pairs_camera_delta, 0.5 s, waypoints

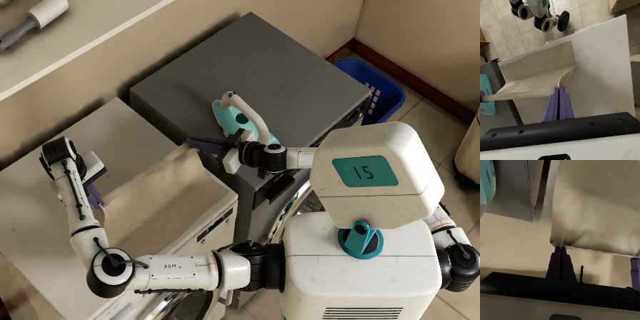R -127 -50 1809, -84 -18 51, -49 66 -57, 3. L -366 108 1667, 14 48 87, -76 62 -22, 3. Camera 1567, 7 -62 -78

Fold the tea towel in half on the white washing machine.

R: position x=+0 y=+26 z=+22 rotation rx=+0.0 ry=+0.1 rz=+0.1 grip=+2 | L: position x=+7 y=+28 z=+17 rotation rx=+3.4 ry=-2.9 rz=+6.5 grip=+2
